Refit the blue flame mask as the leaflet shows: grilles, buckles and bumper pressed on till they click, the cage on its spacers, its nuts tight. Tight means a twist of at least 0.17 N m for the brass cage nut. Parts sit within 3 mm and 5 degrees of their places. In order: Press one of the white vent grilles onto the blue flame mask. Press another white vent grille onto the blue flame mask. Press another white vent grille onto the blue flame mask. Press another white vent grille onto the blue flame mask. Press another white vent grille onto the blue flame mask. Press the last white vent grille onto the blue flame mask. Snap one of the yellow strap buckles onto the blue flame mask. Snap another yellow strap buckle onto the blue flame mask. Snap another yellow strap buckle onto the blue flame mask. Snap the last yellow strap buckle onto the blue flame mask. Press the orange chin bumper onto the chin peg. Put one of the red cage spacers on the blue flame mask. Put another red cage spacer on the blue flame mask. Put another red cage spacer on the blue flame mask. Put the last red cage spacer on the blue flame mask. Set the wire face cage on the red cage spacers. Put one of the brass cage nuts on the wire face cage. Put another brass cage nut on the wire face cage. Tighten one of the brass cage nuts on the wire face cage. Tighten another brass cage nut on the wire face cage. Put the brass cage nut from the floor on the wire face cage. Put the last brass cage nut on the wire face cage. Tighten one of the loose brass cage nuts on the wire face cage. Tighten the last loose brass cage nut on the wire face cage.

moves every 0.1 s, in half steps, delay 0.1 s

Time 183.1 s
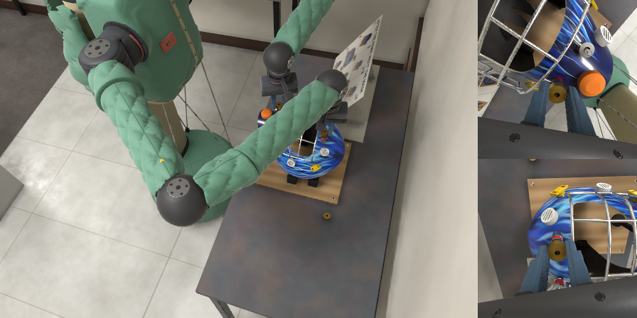C558 R540758433500600500402500522022e445694351 L507758463500600500400500503022e564688574

R498496505500606500500 L500496506500606500500
R498496505500604500500 L500496506502604499500e502512499
R497496503500604500500 L500498506502604499500
R497498503500606500500e508502505 L500496506500606500500e500506500
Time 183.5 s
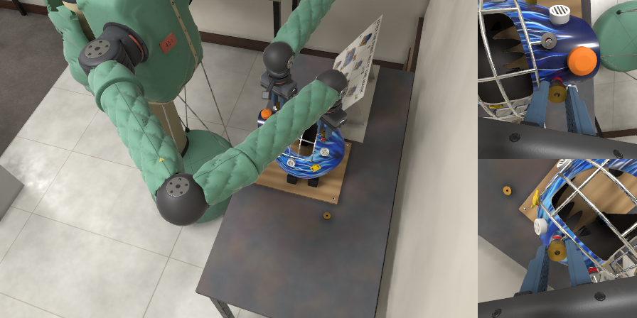C558 R541758433500600500445500584022e446693351 L507758463500600500431500572022e564689574

R498498505500606500500 L502496506500606500500
R498498505500606500500e505502502 L502496506502606499500
R498498505500604500500 L501496504501602497500
R497498503500606500500 L501496504499606498500
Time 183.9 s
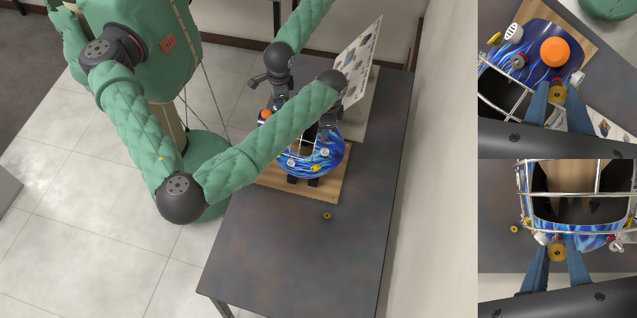C558 R541758433500600500520500598022e446692351 L507758463500600500501500600022e564690574

R498498505502602499500e505502502 L501496504500604500500e500508500
R498498505502606499500 L501498504500606500500
R498498505500604500500 L501498502499602498500
R498498505500604500500e508502505 L501498502499602498500e502512499
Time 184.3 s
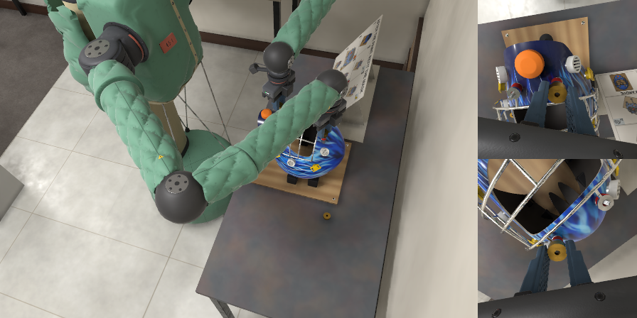C558 R541758433500600500577500563022e446691351 L507758463500600500565500576022e564691574

R498498505500606500500 L501498502500606500500
R498498505500604500500 L501498502500604500500e500504500
R498498505500600500500e508506503 L501498502500598500500
R498498505500564500500 L499496503500562500500
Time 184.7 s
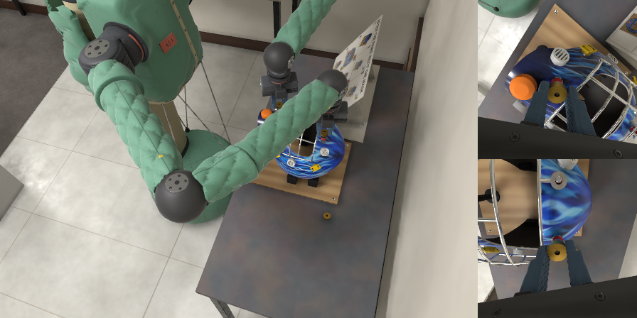C558 R541758433500600500598500482022e446691351 L507758463500600500600500500022e564692574

L499496503500522500500
hold
hold
hold
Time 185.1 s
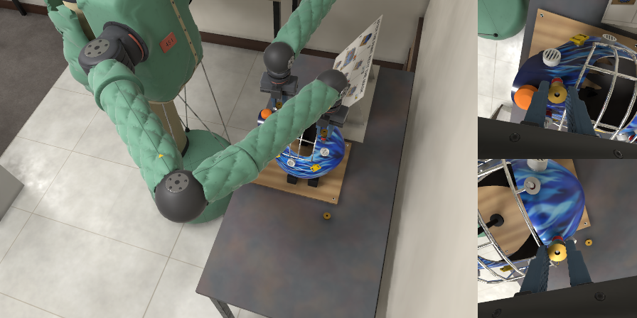C558 R541758433500600500590500456022e446690351 L507758463500600500596501473022e564691574

hold
hold
hold
hold
R498498505500500500514 L499496503500500500514
R498498505500500500512 L499496503500500500512
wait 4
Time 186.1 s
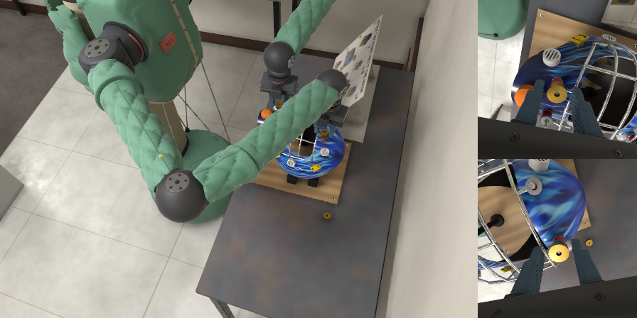C558 R540758433500600500590500456036e446690351 L507758463500600500596500473034e564691574

R500496500500478500500 L498498501498476501500
R499496503500436500500e505504502 L498496501499436498500
R499496503500406500500 L499496503500406500500
R499496503500398500500 L497496503500398500500
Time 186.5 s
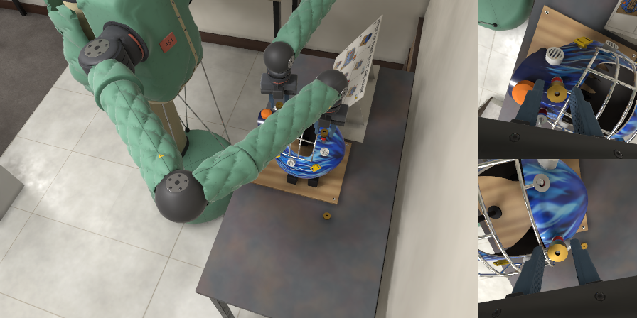C558 R541758433500600500597500476034e446690351 L507758463500600500600500495034e564691574

R499496503500398500500e508510503 L499498503500398500500
R499498503500398500500 L499498503500398500500
R499498503500398500500 L499498503500398500500
R499498503500398500500e508510503 L499498503500398500500e501500502
